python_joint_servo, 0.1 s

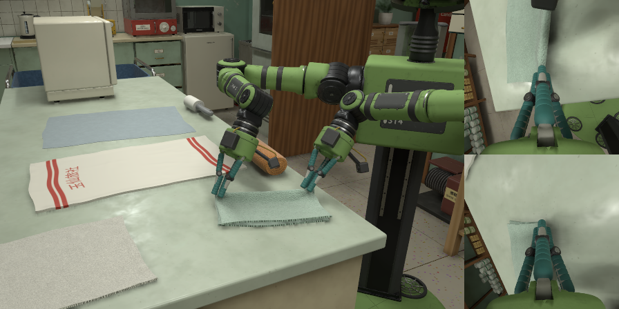R joints -24 92 22 128 59 -71 84, 460 -410 30, 53 -21 -82, -58 -80 -18, 7. L joints 99 -15 -98 107 -127 80 -91, 366 -221 34, 57 -36 -74, -62 -78 -10, 6. Torso joints 583. Camera 1226 -96 466, -87 -32 -38, -35 94 0
right.servo_j([-0.417, 1.606, 0.390, 2.231, 1.030, -1.242, 1.458])
right.gripper.move(0.007)
left.servo_j([1.730, -0.259, -1.713, 1.873, -2.224, 1.396, -1.592])
left.gripper.move(0.006)
torso.move(0.583)

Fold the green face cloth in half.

right.servo_j([-0.413, 1.598, 0.393, 2.236, 1.031, -1.252, 1.455])
right.gripper.move(0.028)
left.servo_j([1.733, -0.258, -1.710, 1.879, -2.222, 1.400, -1.590])
left.gripper.move(0.028)
